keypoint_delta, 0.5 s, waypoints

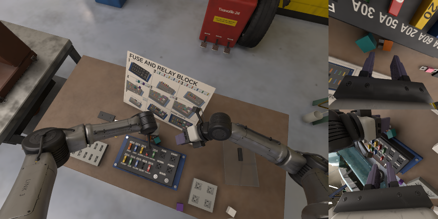R 68 636 115, -70 70 -14, 69 71 13, 19. L -70 775 179, 0 100 0, -99 0 13, 41. Base. Head -11 69. Camera 1660, 0 93 36, 100 0 0

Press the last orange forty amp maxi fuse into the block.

R500501500 L500520499500500501500500500 B500500500 E500500
